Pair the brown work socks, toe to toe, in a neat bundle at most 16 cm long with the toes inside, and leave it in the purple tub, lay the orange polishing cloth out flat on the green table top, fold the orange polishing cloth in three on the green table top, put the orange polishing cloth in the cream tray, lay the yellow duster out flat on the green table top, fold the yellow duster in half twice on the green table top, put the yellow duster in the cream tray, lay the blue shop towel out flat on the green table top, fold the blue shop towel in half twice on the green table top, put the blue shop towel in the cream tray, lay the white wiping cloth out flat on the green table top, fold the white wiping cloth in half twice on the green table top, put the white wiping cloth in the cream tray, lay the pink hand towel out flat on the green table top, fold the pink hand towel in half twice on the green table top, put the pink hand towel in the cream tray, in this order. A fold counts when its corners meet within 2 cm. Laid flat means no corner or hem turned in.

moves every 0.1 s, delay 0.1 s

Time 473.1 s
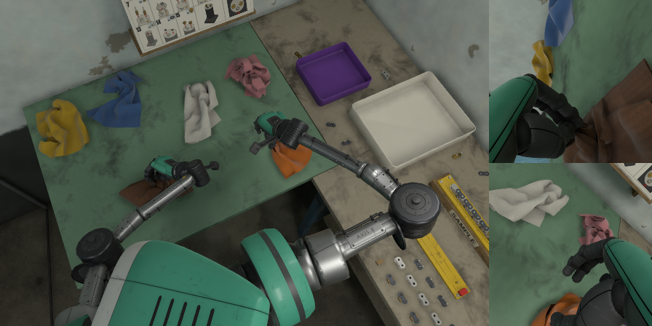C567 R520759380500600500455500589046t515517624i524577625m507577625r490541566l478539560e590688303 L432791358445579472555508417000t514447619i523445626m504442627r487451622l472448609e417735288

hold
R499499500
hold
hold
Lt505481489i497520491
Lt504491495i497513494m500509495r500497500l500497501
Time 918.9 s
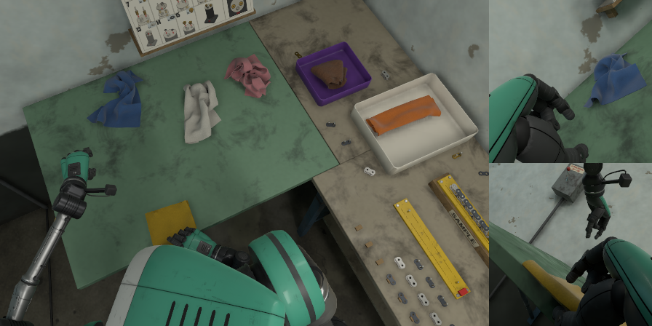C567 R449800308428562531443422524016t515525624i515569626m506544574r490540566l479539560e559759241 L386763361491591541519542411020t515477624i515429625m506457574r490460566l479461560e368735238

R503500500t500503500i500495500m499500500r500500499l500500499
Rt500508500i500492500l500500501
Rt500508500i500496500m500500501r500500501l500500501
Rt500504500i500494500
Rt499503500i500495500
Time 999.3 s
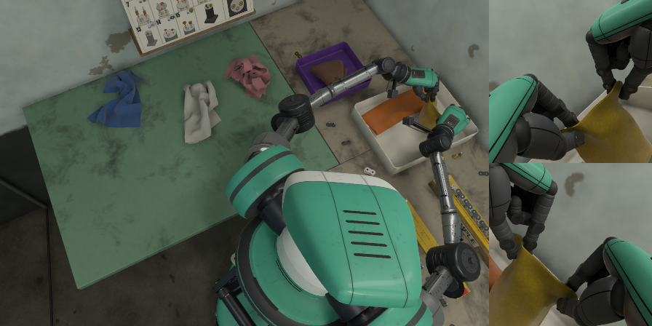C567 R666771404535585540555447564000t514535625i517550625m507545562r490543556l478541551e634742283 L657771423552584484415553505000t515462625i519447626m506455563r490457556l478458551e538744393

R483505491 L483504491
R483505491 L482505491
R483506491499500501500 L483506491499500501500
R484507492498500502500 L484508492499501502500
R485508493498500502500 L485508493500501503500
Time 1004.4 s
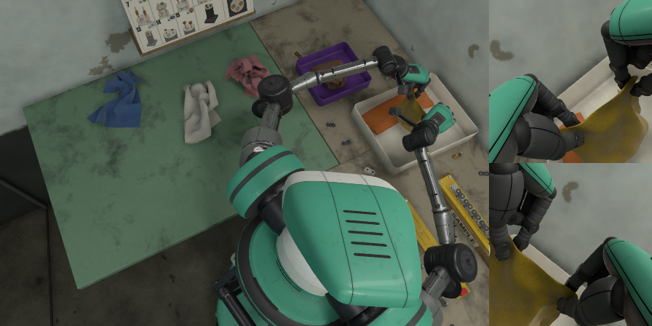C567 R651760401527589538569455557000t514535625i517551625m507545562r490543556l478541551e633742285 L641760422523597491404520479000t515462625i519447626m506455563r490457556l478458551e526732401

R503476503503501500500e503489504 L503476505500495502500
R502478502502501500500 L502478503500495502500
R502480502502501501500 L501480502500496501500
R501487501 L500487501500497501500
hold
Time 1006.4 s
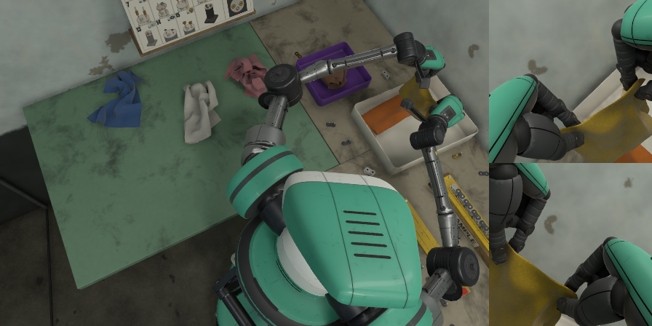C567 R648746403518578560576450542000t514535625i517551625m507545562r490543556l478541551e634744282 L639739423509598516404513475000t515462625i519447626m506455563r490457556l478458551e531720402

R492495503516500508500 L494480499516500508500
R492495503516500508500 L495481498516501508500
R491498503516500508500 L495483497516500508500
R491497505517500508500 L495483497516500508500
R491498506517500508500 L495485498516500508500
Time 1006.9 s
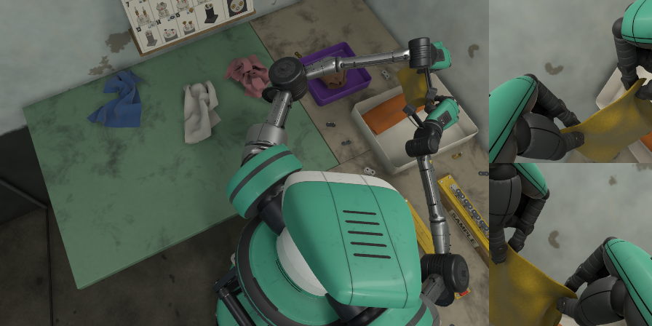C567 R644743406508560580583452528000t514535625i517551625m507545562r490543556l478541551e630752280 L635730423496590543403506478000t515462625i519447626m506455563r490457556l478458551e534713402

R491498507517500508500e488516500 L495486498517500509500
R491499508517500508500 L495487499517500509500
R490499510517500508500 L495488499517500509500
R490500511517500508500 L495489499517500508500
R489501511516500508500 L496490499516500508500
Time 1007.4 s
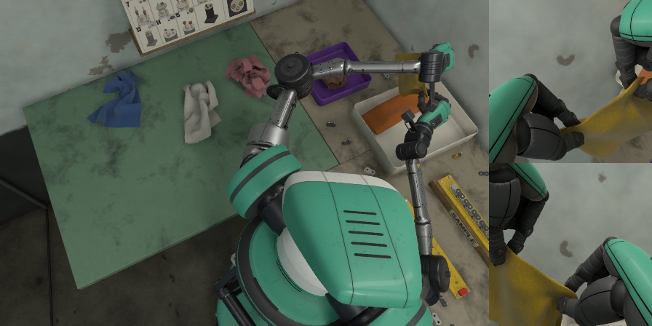C567 R639741411501535594590458515000t514535625i517551625m507545562r490543556l478541551e622760281 L633723424483572567402498478000t515462625i519447626m506455563r490457556l478458551e537709401

R492501507511500505500 L497494500510500505500
hold
hold
hold
hold
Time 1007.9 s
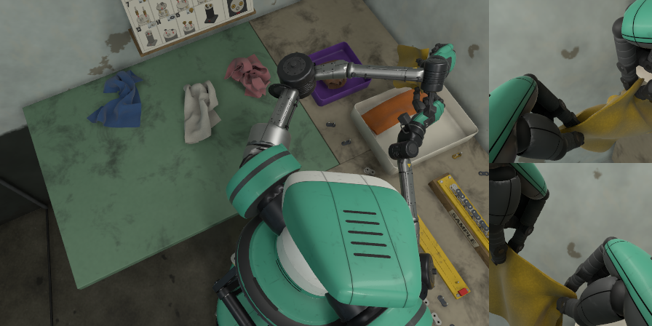C567 R637741413499526597592461511000t514535625i517551625m507545562r490543556l478541551e618763282 L632721424480565573403495478000t515462625i519447626m506455563r490457556l478458551e538708400

hold
hold
hold
hold
hold
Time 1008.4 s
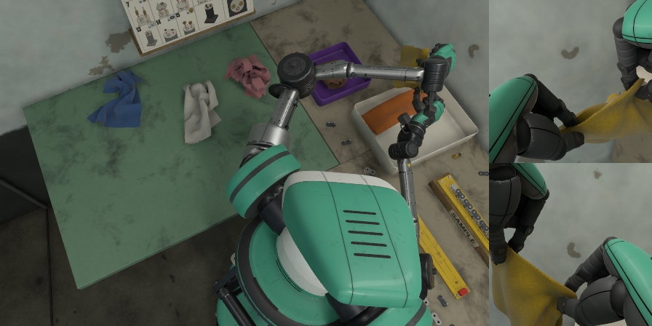C567 R637741413499526597592461511000t514535625i517551625m507545562r490543556l478541551e618763282 L632721424480566573403495478000t515462625i519447626m506455563r490457556l478458551e538708400

hold
hold
R504500496494501497500 L502503500495500498500
R507500493488502495500e516489496 L504506500491499495500
R509500491484502494500 L505509500488499494500
R509501491484502493500 L505510500488499494500
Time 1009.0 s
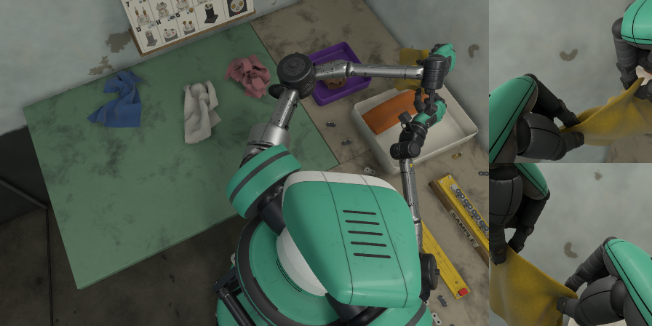C567 R639742411502536593590458514000t514535625i517551625m507545562r490543556l478541551e622759282 L633723424483572567403498477000t515462625i519447626m506455563r490457556l478458551e538709400

R510501492484502493500 L506510502488499493500
R510501493484502493500 L506510502488499493500
R510501494484502493500 L506511502487499493500e497505501
R510502494484502493500 L506512502487499493500
R510502495484502494500 L507512502488499493500
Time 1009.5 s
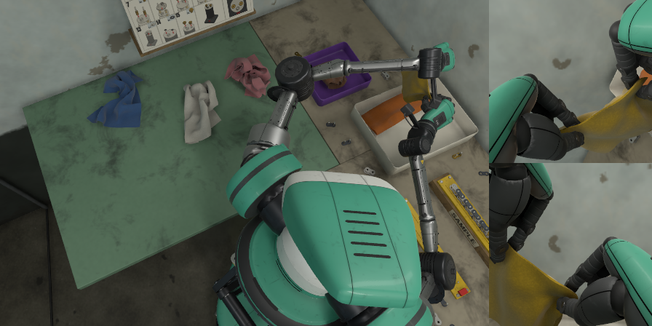C567 R644744407511559580585453523000t514535625i517551625m507545562r490543556l478541551e628752282 L636729424491586550403504475000t515462625i519447626m506455563r490457556l478458551e536712401

R509503496484502494500 L507513501488499493500
R509503498485502493500e507484508 L508512501488499494500
R509503498486502492500 L508513502488499494500
R510503498486502492500 L508514502488499494500
R510503499486502492500 L508514503489499494500
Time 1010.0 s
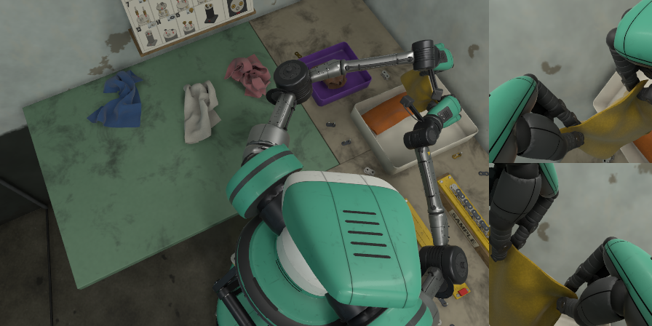C567 R650746405523575562580449532000t514535625i517551625m507545562r490543556l478541551e631745285 L641736424500595530404509472000t515462625i519447626m506455563r490457556l478458551e536717401

R510504500486502492500 L508516503489499494500
R510506500486502492500 L509517503489500494500
R510506501486502492500 L509517503488500494500
R511506502486502492500 L510517503488499495500
R510506503486502492500e497480513 L511518504488499495500e504507498
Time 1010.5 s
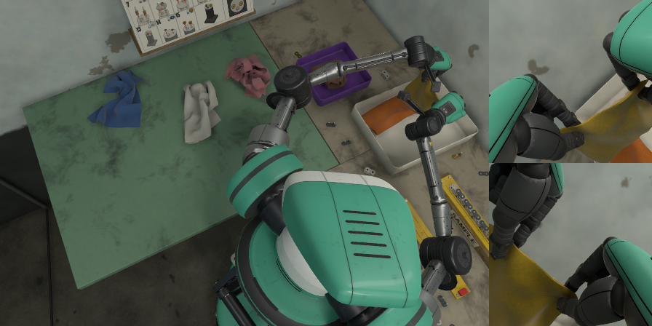C567 R656749404536584541574448542000t514535625i517551625m507545562r490543556l478541551e629739291 L646745425510599511406513469000t515462625i519447626m506455563r490457556l478458551e538723400

R510506502487502493500e499477512 L510518504489499495500
R507503501492502495500 L506511503493499496500
hold
hold
hold
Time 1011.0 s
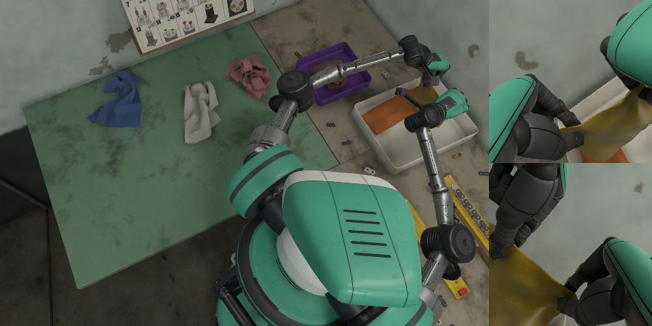C567 R659751405544586528571448548000t514535625i517551625m507545562r490543556l478541551e628733294 L649751426515599498407514466000t515462625i519447626m506455563r490457556l478458551e539724399

L500500500
hold
L500500500
hold
hold
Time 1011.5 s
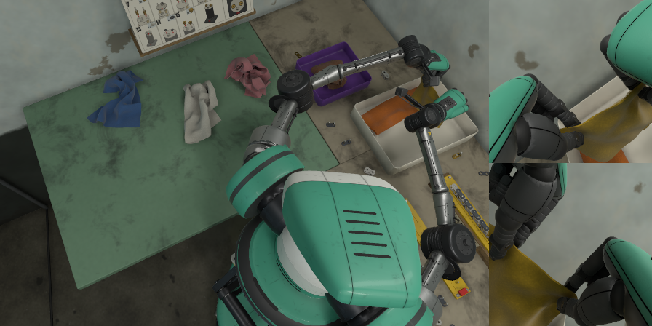C567 R659751405544586528571448548000t514535625i517551625m507545562r490543556l478541551e628733294 L649751426515599499407514466000t515462625i519447626m506455563r490457556l478458551e539725399

hold
hold
hold
hold
R508506503e501495501 L508505503501501499500
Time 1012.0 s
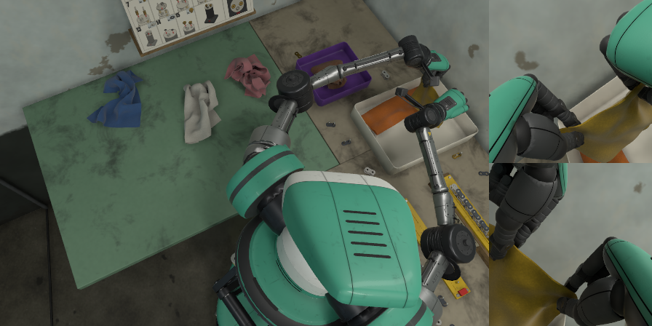C567 R659751405544586528571448548000t514535625i517551625m507545562r490543556l478541551e628733294 L649751426515599499407514466000t515462625i519447626m506455563r490457556l478458551e539725399

R515512506500500499500e500491503 L515511505501501498500
R520515507e500490504 L519515506501500497500
R517514506501500499500e499491504 L517515507
R512514504501500498500e499494503 L512515505501500497500
R508513503e498495502 L508513503501500497500
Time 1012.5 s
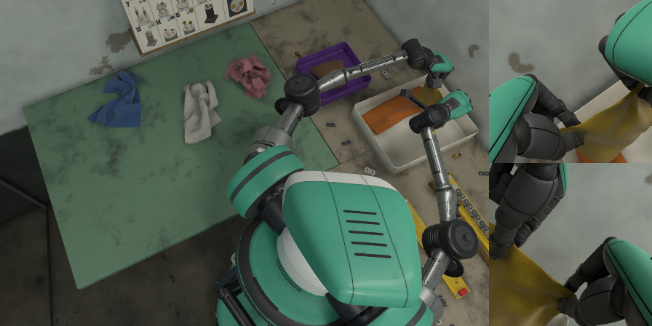C567 R667758407545585528570447548000t514535625i517551625m507545562r490543556l478541551e628729296 L656757429518598500407517467000t515462625i519447626m506455563r490457556l478458551e546727396

R504514501501500499500 L503513501
R501513500 L501513501
R499514499 L500514501
R500514499 L500513500
R500513500 L500512500
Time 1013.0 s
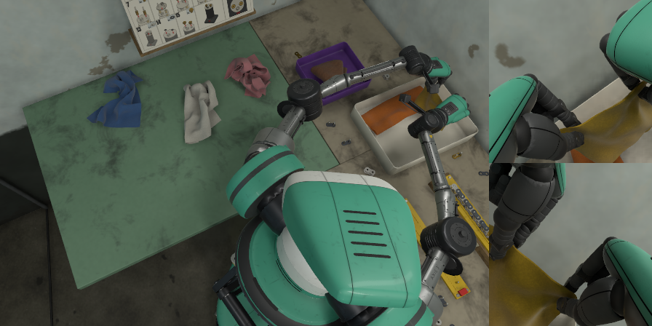C567 R668765408546584529569445547000t514535625i517551625m507545562r490543556l478541551e627731297 L658764429520598500408519467000t515462625i519447626m506455563r490457556l478458551e546730395

R500512500 L499513500
R499512500 L499512500
R499512499 L499511500
R498511499 L498511499
R496510498 L496510498
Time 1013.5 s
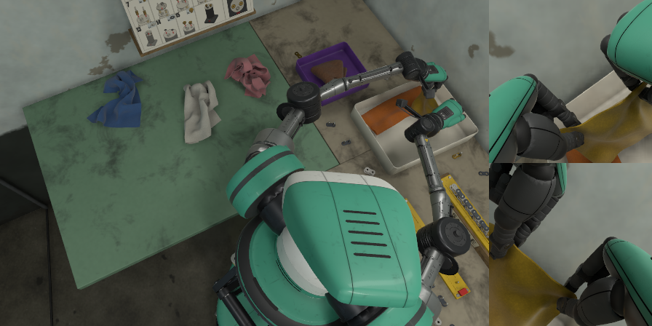C567 R668771408546584529569445547000t514535625i517551625m507545562r490543556l478541551e625734297 L658770429521598500408519467000t515462625i519447626m506455563r490457556l478458551e545733395

R493509496499500501500 L492509496500500501500
R490508494e504502495 L490507495
R489508494 L488508494
R489508494500500501500 L488508495499500501500
R489509494499499502500 L489509494499501502500
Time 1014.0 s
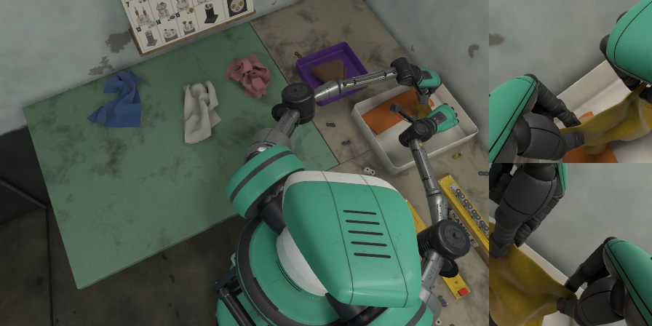C567 R664776406545584528570446547000t514535625i517551625m507545562r490543556l478541551e627736295 L654775427520598501408519467000t515462625i519447626m506455563r490457556l478458551e540735396

R489509494 L489509494499501502500
R488510494498499502500 L489509494499501502500
R487510494 L488510494499501503500
R488509494498500502500 L488510494499502503500
R488510494499500502500 L487510494
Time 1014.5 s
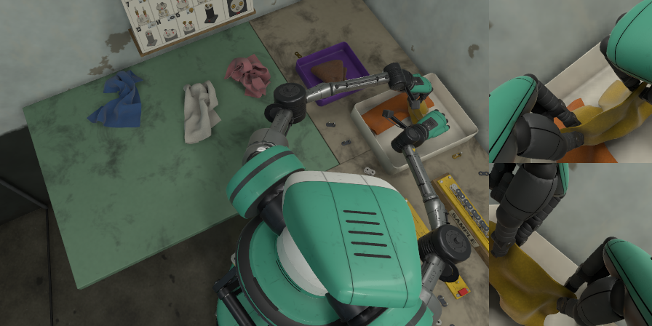C567 R658781403543586527571449549000t514535625i517551625m507545562r490543556l478541551e628739293 L648780424516599499406514468000t515462625i519447626m506455563r490457556l478458551e535737398

R488510494499499503500 L488509494499501502500
R489509494498499503500 L488509494499501503500
R490508495498499503500 L490508495499502503500
R491508495498499502500 L490509495499503502500
R491509495499499503500 L490510496499503502500
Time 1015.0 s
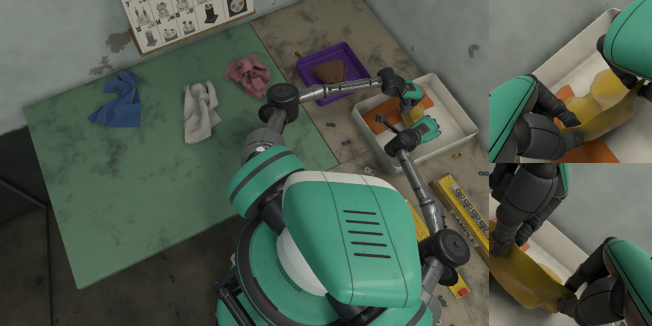C567 R652785400538589525572454552000t514535625i517551625m507545562r490543556l478541551e628741291 L642784421512599497405510470000t515462625i519447626m506455563r490457556l478458551e530739398

R492509495499498503500 L491509496498502501500e493499502
R492508495499498503500 L492508496498502501500
R493507496498498503500 L492508496499503502500
R493507496498499503500 L492508496499503502500
R494507497499499503500 L493508497499503502500
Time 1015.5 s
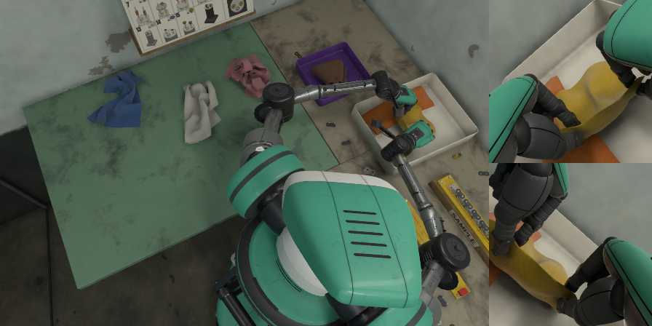C567 R648790398533591524573459555000t514535625i517551625m507545562r490543556l478541551e629743289 L638789419509599494404507475000t515462625i519447626m506455563r490457556l478458551e527739399

R494507497499498502500 L494507497499502501500
R495507497499498502500 L494507497499503501500
R495506497499498501500 L495506497499503501500
R495505497499498501500 L495505498499502501500
R496504497499498501500 L495505498499502501500
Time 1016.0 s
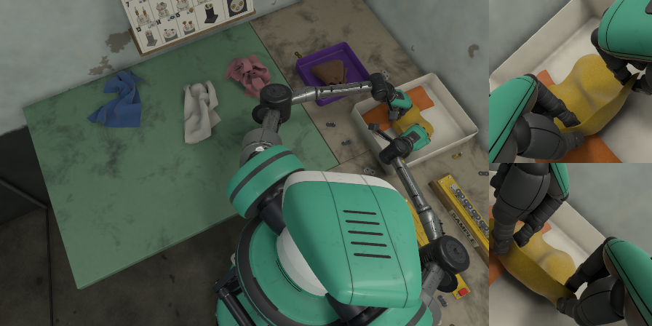C567 R645793396530593523573462557000t514535625i517551625m507545562r490543556l478541551e629745287 L635793417507599492402505479000t515462625i519447626m506455563r490457556l478458551e525740399

R497504497499499502500 L496504499499502500500
R498503498 L498503499499502500500
L499501500
hold
R500500500
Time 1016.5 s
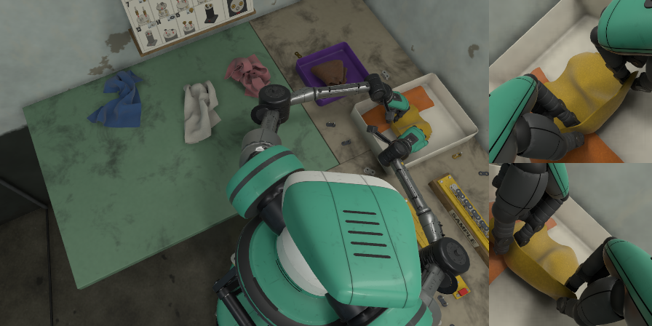C567 R644795395528593523573464559000t515535625i517551625m507545562r490543556l478541551e629745287 L633794417506599491402504481000t515462625i519447626m506455563r490457556l478458551e525741399

hold
R499500499t502515496i502489496m500500501r500500501 Lt501486495i500513495m500500501l500500501
R499501498t501509497i501496498m500499505r500499502l500500502 L498500500t500492497i499506497m500501505r500502504
R498502498t501503499i500504500m500498510r500499505l501498507 L497500500t500498499i498499499m500499507r500504506l501501504
R498502497t500497499i498511500m500500508r500498505l500499505 L496499499t500505499i498493499m500501509r500501505l501502505
R496501497t500503499i499507500m499500506l500499503 L496499499t500502499i499497499m500501507r500500503
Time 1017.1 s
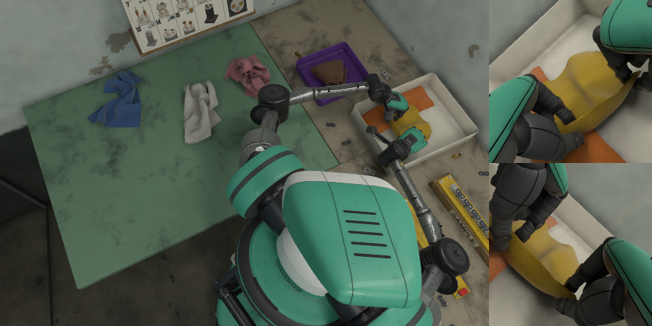C567 R643796395528593523573464559000t515535625i516554626m507544571r490542561l479540556e630746286 L632794417506599491402504481000t515463625i516444626m506456570r490460562l479459555e524741399

R496500497t500498499i499510498r500500502l500500502 L495499499t500508499i498492499r500500502
R495499498499499501500t500495500r500500502 L494499499500501501500t500507500i499493500r500500502l500500502
R495497498498499502500i499506500r500500502 L493498498499503501500t500505500i499495500r500500502
R494495498497498504500r500500502l500500501 L492498498498505501500r500500502l500500502
R493494498496498504500r500500502 L491497499498505501500r500500502
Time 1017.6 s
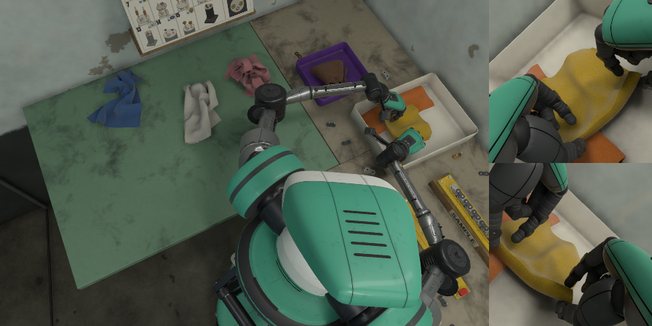C567 R640795393525595521573468561009t515530624i515564625m506544574r490541564l478540559e630746285 L629794416505599490401503485009t515470624i515436625m506457574r490459565l479460558e521740399

R492493497496498504500 L491496499498505502500l500501501
R492492497496498505500r500499501l501499501 L490496499498505502500
R494490496497498504500t500499500r500499501 L490494500498505501500t500501500
R494488496498497502500 L490491500499504499500
R494486495500496500500t500499500 L491487501500504498500i500498500
